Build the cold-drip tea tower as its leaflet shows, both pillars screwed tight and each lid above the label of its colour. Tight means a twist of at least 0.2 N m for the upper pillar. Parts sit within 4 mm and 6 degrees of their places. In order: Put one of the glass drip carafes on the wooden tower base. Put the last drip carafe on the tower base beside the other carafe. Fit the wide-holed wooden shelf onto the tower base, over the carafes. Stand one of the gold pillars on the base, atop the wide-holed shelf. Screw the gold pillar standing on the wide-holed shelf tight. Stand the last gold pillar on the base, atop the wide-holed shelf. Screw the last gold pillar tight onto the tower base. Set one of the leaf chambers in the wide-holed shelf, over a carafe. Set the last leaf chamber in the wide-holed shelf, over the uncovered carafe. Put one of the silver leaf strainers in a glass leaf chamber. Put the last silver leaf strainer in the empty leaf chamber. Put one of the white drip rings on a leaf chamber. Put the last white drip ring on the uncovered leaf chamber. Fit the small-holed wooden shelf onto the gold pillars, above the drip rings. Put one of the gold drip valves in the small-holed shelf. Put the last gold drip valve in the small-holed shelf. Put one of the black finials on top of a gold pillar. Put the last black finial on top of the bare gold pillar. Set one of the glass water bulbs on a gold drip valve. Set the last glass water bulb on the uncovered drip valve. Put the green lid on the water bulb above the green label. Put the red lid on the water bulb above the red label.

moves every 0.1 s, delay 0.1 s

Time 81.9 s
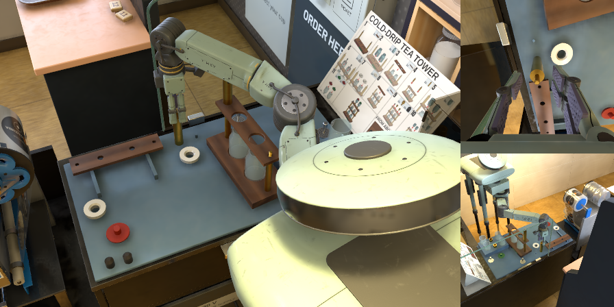C548 R465744511499600500523500403051e539697460

R500528500
R500523500
R500518500
R500510500
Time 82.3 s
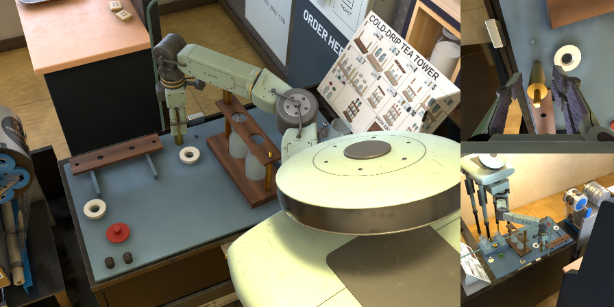C548 R466755511500600500523500403051e541701461

hold
hold
hold
R500500500500500500467
hold
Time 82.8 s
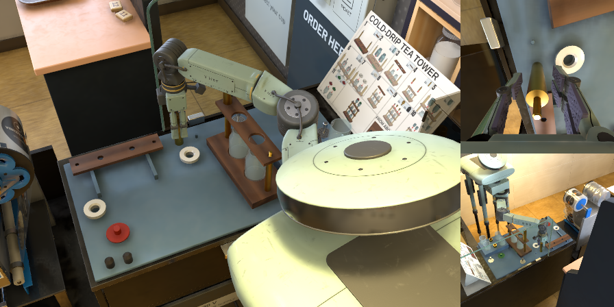C548 R466758511499600500523500403051e541702462

hold
hold
hold
hold
